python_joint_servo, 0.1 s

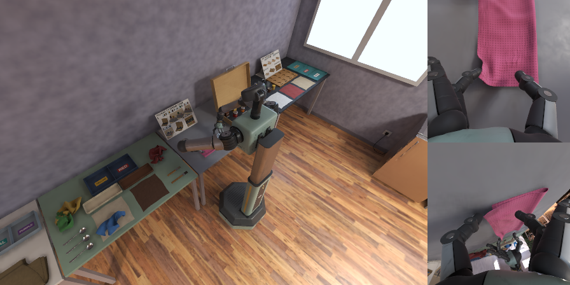R joints 71 14 -127 45 -36 46 -39, 550 -100 31, -28 50 -82, -95 -3 31, 59, tips 0 -39 145, 23 101 131, 0 38 147, -23 102 129. L joints 67 40 -115 74 -25 24 128, 517 152 35, -2 -62 -79, -100 3 0, 59, tips 0 39 145, 23 -101 131, 0 -38 147, -23 -101 131. Torso joints 895. Base. Camera -516 891 1618, 49 -43 -76, -67 -74 -1
right.servo_j([1.237, 0.246, -2.209, 0.781, -0.633, 0.809, -0.684])
right.gripper.move(0.059)
right.move_thumb(0.000, -0.039, 0.145)
right.move_index(0.023, 0.101, 0.131)
right.move_middle(0.000, 0.038, 0.147)
right.move_ring(-0.023, 0.102, 0.129)
left.servo_j([1.169, 0.690, -2.010, 1.295, -0.432, 0.420, 2.226])
left.gripper.move(0.059)
left.move_thumb(0.000, 0.039, 0.145)
left.move_index(0.023, -0.101, 0.131)
left.move_middle(0.000, -0.038, 0.147)
left.move_ring(-0.023, -0.101, 0.131)
torso.move(0.895)
base.move(0.000, 0.000, 0.000)

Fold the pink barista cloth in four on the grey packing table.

right.servo_j([1.266, 0.276, -2.192, 0.845, -0.650, 0.783, -0.679])
right.gripper.move(0.060)
right.move_thumb(0.000, -0.040, 0.145)
right.move_index(0.023, 0.104, 0.128)
left.servo_j([1.180, 0.702, -2.006, 1.317, -0.442, 0.413, 2.229])
left.move_index(0.023, -0.104, 0.128)
left.move_ring(-0.023, -0.103, 0.129)
